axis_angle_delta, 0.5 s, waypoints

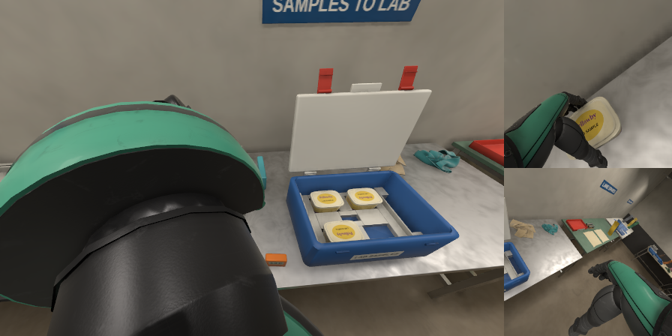R 546 -210 1502, 0 0 -100, 100 0 0, 96, tips 15 -12 123, 21 106 124, 4 106 125, -13 107 122, -28 104 102. L 204 826 876, -4 -8 -100, -40 -91 9, 96, tips 15 11 123, 21 -105 124, 4 -105 125, -12 -106 122, -27 -100 104. Base. Head 62 42. Camera 44 74 1465, 34 66 -67, 88 -47 -1

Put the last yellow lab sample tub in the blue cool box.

right position: 0.0 0.0 0.1; rotation: -0.83 0.53 -0.17 0.3
left position: 0.0 0.0 0.0; gripper: 7.5; thumb: 0.0 -1.3 0.1; index: 0.0 0.9 0.1; middle: 0.0 1.2 0.0; ring: 0.0 1.4 0.0; little: 0.0 0.9 0.4
base: 0.0 0.0 0.0
head: -0.1 0.0
